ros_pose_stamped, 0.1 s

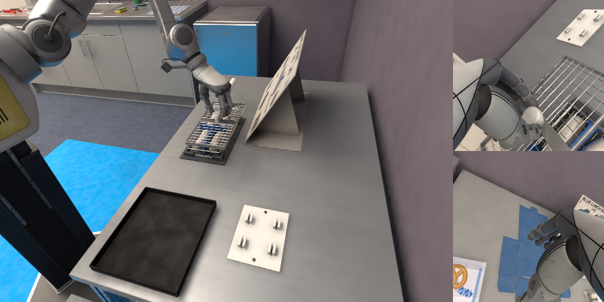R 584 -219 258, 0 0 -100, 100 0 0, 104, tips 9 -10 133, 25 112 135, 7 113 135, -11 113 131. L 405 511 141, 2 1 -100, -100 -9 -2, 21, tips 15 -31 134, 26 -68 135, 6 -68 135, -11 -47 60. Base. Camera 902 -26 583, -51 58 -63, 78 62 -7
right_pose: {position: {x: 0.5844, y: -0.2192, z: 0.2582}, orientation: {x: -0.707, y: -0.707, z: 0.001, w: 0.001}}
right_gripper: {position: 0.1037}
right_thumb: {thumb_x: 0.0088, thumb_y: -0.0100, thumb_z: 0.1331}
right_index: {index_x: 0.0249, index_y: 0.1122, index_z: 0.1349}
right_middle: {middle_x: 0.0065, middle_y: 0.1127, middle_z: 0.1353}
right_ring: {ring_x: -0.0114, ring_y: 0.1131, ring_z: 0.1314}
left_pose: {position: {x: 0.4046, y: 0.5113, z: 0.1409}, orientation: {x: -0.738, y: 0.675, z: -0.003, w: 0.012}}
left_gripper: {position: 0.0211}
left_thumb: {thumb_x: 0.0153, thumb_y: -0.0306, thumb_z: 0.1342}
left_index: {index_x: 0.0256, index_y: -0.0681, index_z: 0.1352}
left_middle: {middle_x: 0.0063, middle_y: -0.0676, middle_z: 0.1353}
left_ring: {ring_x: -0.0107, ring_y: -0.0470, ring_z: 0.0602}
base: {forward: 0.0000, left: 0.0000, turn_left: 0.000}

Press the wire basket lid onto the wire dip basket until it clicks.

right_pose: {position: {x: 0.5845, y: -0.2195, z: 0.2582}, orientation: {x: -0.707, y: -0.707, z: 0.000, w: 0.001}}
left_pose: {position: {x: 0.3857, y: 0.5278, z: 0.1319}, orientation: {x: -0.738, y: 0.675, z: -0.002, w: 0.010}}
left_gripper: {position: 0.0063}
left_thumb: {thumb_x: 0.0133, thumb_y: -0.0476, thumb_z: 0.1292}
left_index: {index_x: 0.0246, index_y: -0.0605, index_z: 0.1335}
left_middle: {middle_x: 0.0064, middle_y: -0.0590, middle_z: 0.1323}
left_ring: {ring_x: -0.0107, ring_y: -0.0471, ring_z: 0.0602}
base: {forward: -0.0001, left: 0.0000, turn_left: 0.000}
